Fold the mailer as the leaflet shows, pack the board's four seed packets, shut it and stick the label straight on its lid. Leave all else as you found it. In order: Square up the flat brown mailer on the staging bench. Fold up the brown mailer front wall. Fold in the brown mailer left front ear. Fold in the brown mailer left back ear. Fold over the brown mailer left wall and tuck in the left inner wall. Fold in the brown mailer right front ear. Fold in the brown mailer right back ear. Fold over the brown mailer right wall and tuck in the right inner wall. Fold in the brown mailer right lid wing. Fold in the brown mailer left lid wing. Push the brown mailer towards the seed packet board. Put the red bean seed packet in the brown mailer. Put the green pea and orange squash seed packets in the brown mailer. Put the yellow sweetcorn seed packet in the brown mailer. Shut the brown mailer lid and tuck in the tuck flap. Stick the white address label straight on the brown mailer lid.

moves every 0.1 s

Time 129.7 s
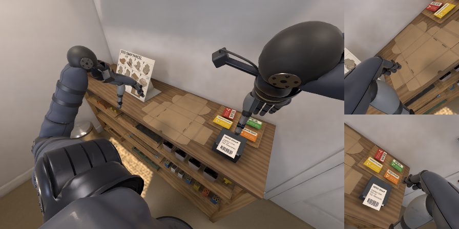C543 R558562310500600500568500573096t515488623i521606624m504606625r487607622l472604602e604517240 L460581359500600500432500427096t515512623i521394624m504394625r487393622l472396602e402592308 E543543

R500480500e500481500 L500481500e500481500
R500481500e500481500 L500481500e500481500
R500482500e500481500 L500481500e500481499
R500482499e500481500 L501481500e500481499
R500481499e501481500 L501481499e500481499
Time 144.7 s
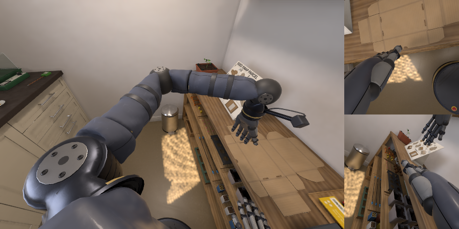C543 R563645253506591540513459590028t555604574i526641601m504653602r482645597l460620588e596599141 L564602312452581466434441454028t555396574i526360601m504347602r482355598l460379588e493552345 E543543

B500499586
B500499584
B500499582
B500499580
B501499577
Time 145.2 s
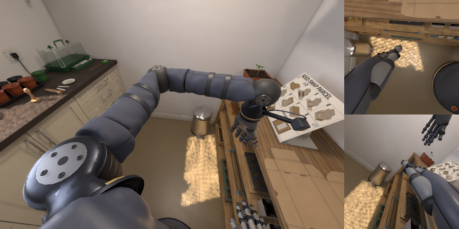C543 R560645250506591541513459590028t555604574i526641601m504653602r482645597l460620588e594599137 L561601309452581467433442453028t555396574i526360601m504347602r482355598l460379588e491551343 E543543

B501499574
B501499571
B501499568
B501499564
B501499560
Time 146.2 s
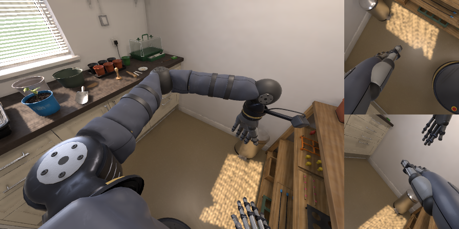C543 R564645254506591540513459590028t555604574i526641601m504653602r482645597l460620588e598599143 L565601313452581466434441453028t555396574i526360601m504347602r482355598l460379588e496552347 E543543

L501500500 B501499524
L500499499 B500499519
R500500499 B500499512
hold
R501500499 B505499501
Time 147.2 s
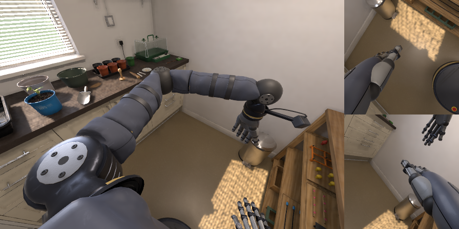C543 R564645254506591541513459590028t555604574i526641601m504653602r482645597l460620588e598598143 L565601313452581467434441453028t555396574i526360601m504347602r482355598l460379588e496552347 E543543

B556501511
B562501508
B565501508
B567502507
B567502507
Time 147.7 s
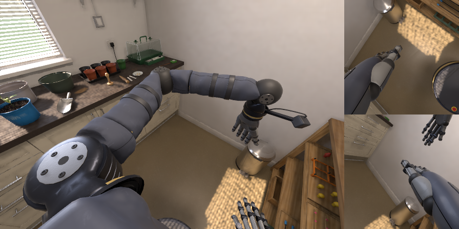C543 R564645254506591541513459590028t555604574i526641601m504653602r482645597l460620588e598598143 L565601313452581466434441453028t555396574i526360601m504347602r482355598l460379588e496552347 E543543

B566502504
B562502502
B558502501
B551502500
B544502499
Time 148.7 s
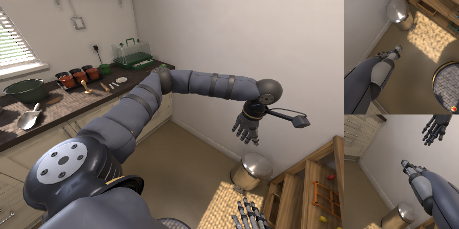C543 R564645254506591540513459590028t555604574i526641601m504653602r482645597l460620588e598598142 L565602313452581466434441454028t555396574i526360601m504347602r482355598l460379588e496552346 E543543

B499502490
B500502484
B500502476
B500502468
B500502462
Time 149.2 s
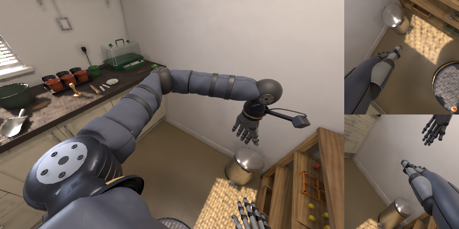C543 R564645254506591540513459590028t555604574i526641601m504653602r482645597l460620588e598598142 L565601313452581466434441453028t555396574i526360601m504347602r482355598l460379588e496552346 E543543

L500499498 B500502456
B500502450
B500502445
B500502440
R500500499 B501502435
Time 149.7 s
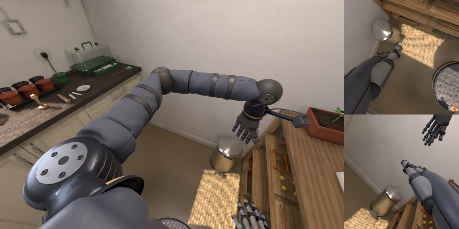C543 R564645254506591540513459590028t555604574i526641601m504653602r482645597l460620588e598598143 L565601313452581466434441453028t555396574i526360601m504347602r482355598l460379588e496552346 E543543

B501502431
L500500499 B501502426
B500502423
L500500499500501500500 B500502421
B501502420
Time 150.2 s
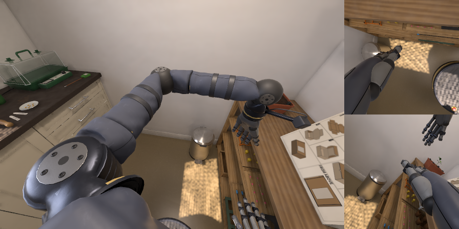C543 R564645254506591540513459590028t555604574i526641601m504653602r482645597l460620588e598598143 L565601312452581467434441454028t555396574i526360601m504347602r482355598l460379588e496552346 E543543

B501502418
B501502416
B501502416
B501502416
B500502417
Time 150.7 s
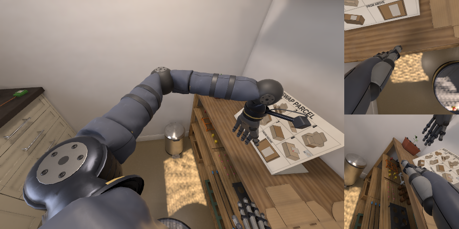C543 R564645254506591540513459590028t555604574i526641601m504653602r482645597l460620588e598598143 L565601312451581467434441454028t555396574i526360601m504347602r482355598l460379588e496552346 E543543

B501502419
B501502422
B501502424
B502502427
B502502431
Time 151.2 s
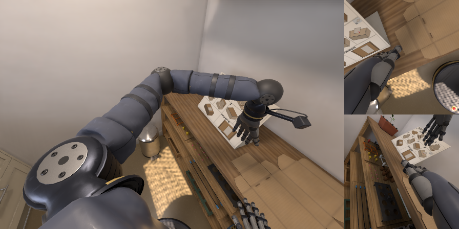C543 R564645254506591541513459590028t555604574i526641601m504653602r482645597l460620588e598598143 L565601313451581467434441454028t555396574i526360601m504347602r482355598l460379588e496552347 E543543

B502502434
B502503439
B502503444
B502503449
B502503455
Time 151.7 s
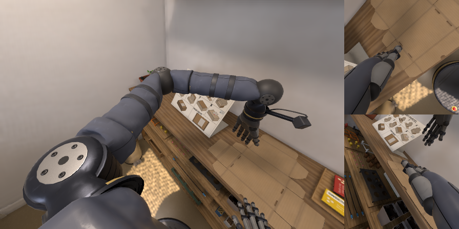C543 R564645254506591541513459590028t555604574i526641601m504653602r482645597l460620588e598598143 L565601313451581467434441454028t555396574i526360601m504347602r482355598l460379588e496552347 E543543

L499500501 B502503461
B502503467
B502503474
R500500501 B501503481
B501503488
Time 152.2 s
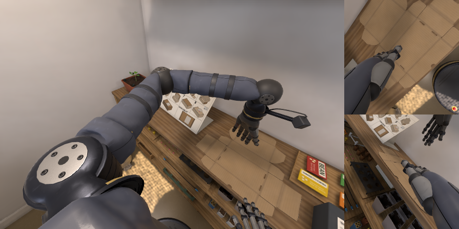C543 R564645254506591541513459590028t555604574i526641601m504653602r482645597l460620588e598598143 L565601313451581467434441454028t555396574i526360601m504347602r482355598l460379588e496552347 E543543

L499500501500499500500
L499500501
hold
hold
hold
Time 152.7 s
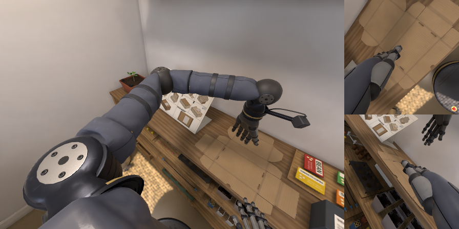C543 R564645254506591540513459590028t555604574i526641601m504653602r482645597l460620588e598598143 L565601313452581466434441453028t555396574i526360601m504347602r482355598l460379588e496552347 E543543

B500500500 E499500
E484505
E456514
E423524
E395533
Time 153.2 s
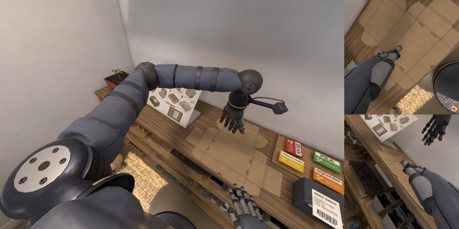C545 R560644263500591541499459591028t555604574i526641601m504653602r482645597l460620588e610597158 L551600322457581459442441444028t555396574i526360601m504347602r482355598l460379588e478551345 E534545

E381537
E385536
E407529
E441518
hold
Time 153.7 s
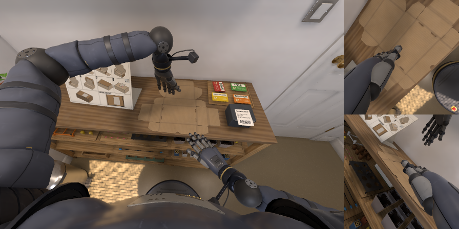C555 R533641289478591535451459577028t555604574i526641601m504653602r482645597l460620588e631594226 L495597335485581443480441422028t555396574i526360601m504347602r482355598l460379588e421547316 E502555

hold
hold
hold
hold
hold
R499513497 L501515501
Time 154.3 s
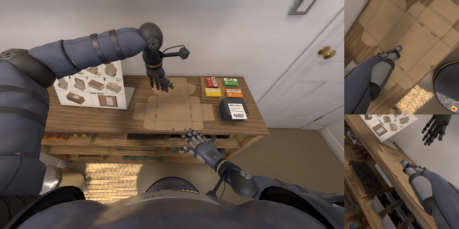C556 R531641290477591534448459575028t555604574i526641600m504653602r482645597l460620588e631593232 L491597335487581443483441421028t555396574i526360601m504347602r482355598l460379588e418547313 E500556

R497525495 L502530501
R497530494 L501535501500501500500
R498530493500501500500 L501535502
R498530493 L502535501
R498529493 L502535500
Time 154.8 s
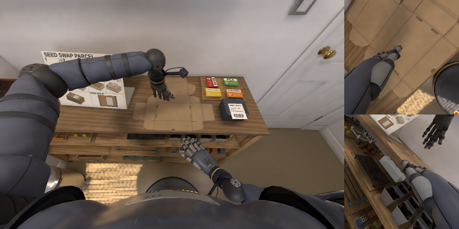C556 R529657287477591534449459576028t555604574i526641601m504653602r482645597l460620588e626600225 L492616335487581443482441421028t555396574i526360601m504347602r482355598l460379588e419556313 E500556

R497529493e490511491 L502535501e504514500
R497530493 L502535501500501500500
R497530493500501500500 L502535501
R498528493 L502532500
R499517495 L501519500
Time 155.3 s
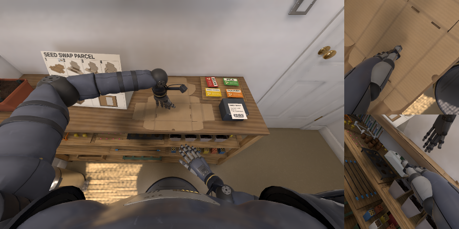C556 R528673283478591534450459576028t555604574i526641601m504653602r482645597l460620588e619606219 L493634335486580442481440422028t555396574i526360601m504347602r482355598l460379588e422565313 E500556

L500506500
R500500500
hold
L500500500
L500501500
hold
L500501499
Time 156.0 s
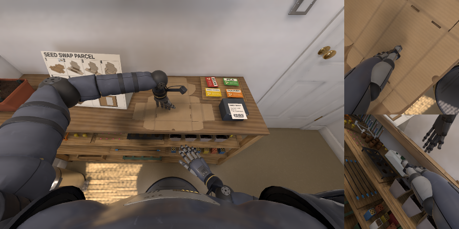C556 R528673283477591534450459576028t555604574i526641601m504653602r482645597l460620588e618607218 L493635336486581443481441421028t555396574i526360601m504347602r482355598l460379588e422566313 E500556

L500502500
hold
L500501500
L500502500
hold
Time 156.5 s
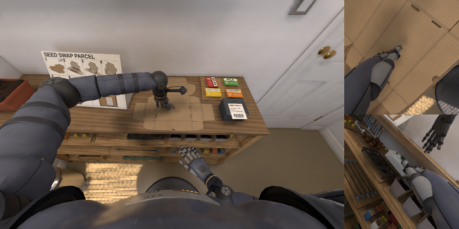C556 R528673283478591534450459576028t555604574i526641601m504653602r482645597l460620588e618607218 L493636336486581443481441421028t555396574i526360601m504347602r482355598l460379588e422567313 E500556

L500502499
hold
L500502500
hold
L500502500
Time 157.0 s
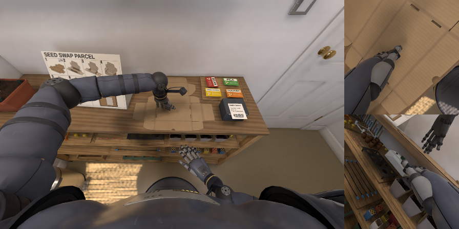C556 R528673283478591534450459576028t555604574i526641601m504653602r482645597l460620588e618607218 L494637336486581443481441421028t555396574i526360601m504347602r482355598l460379588e422567313 E500556

L500500500m501500500
hold
hold
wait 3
L500501500
L500502499
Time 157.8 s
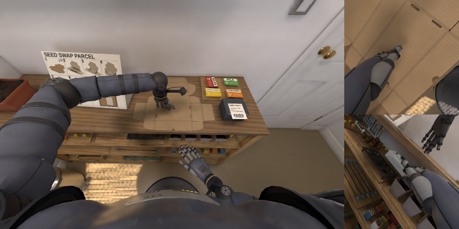C556 R528673283478591534450459576028t555604574i526641601m504653602r482645597l460620588e618607218 L493637336486581443482441421028t555396574i526360601m504347602r482355598l460379588e422567313 E500556

L500502495
L499501491
L499501489m501502501
L499501488m501502502
L500501488m500503503
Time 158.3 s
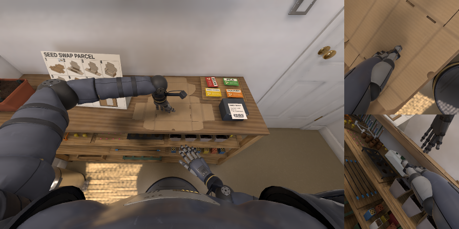C556 R528673283477591534450459576028t555604574i526641601m504653602r482645597l460620588e618607218 L493637331486581443482442421028t555396574i526360601m505345600r482355598l460379588e420568312 E500556

L500501489
L500500489
L499500488
L499501488m500503503
L499501489m500503504
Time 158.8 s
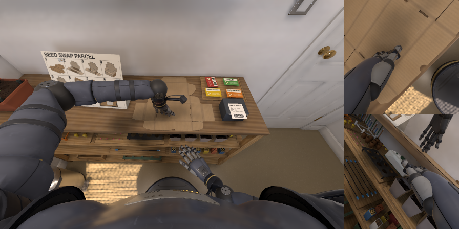C556 R528673283477591534450459576028t555604574i526641601m504653602r482645597l460620588e618607218 L493637325486581444481442421028t555396574i526360601m504346600r482355598l460379588e418568311 E500556

L500501489
L500501489
L500501488
L500501488
L500500488
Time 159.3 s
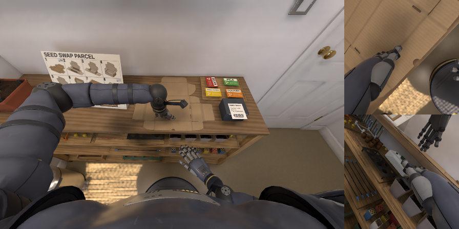C556 R528673283477591534450459576028t555604574i526641601m504653602r482645597l460620588e618607218 L493637319486581444481442421028t555396574i526360601m504346601r482355598l460379588e417569310 E500556

L499500488m501503504
L500501489
L500501489m501503503
L500501488m501502502e499498500
L500501489m501502502
